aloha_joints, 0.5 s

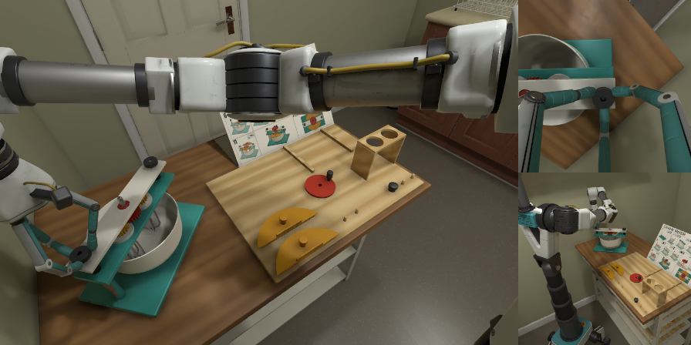R joints 74 4 -60 56 -121 103 151, 623 70 199, 0 0 -100, 29 96 0, 26, tips 0 -21 199, 17 8 199, -16 9 199. Torso joints 490. Base. Camera 216 132 616, 35 -62 -70, -89 -45 -5
[1.287, 0.068, -1.045, 0.981, -2.106, 1.802, 2.638, 0.15, 0.000, -0.021, 0.199, 0.017, 0.008, 0.199, -0.016, 0.009, 0.199, 0.490, 0.000, 0.000, 0.000]

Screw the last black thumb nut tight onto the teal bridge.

[1.286, 0.069, -1.046, 0.978, -2.102, 1.801, 2.466, 0.20, 0.000, -0.025, 0.199, 0.020, 0.011, 0.199, -0.020, 0.011, 0.199, 0.490, 0.000, 0.000, 0.000]
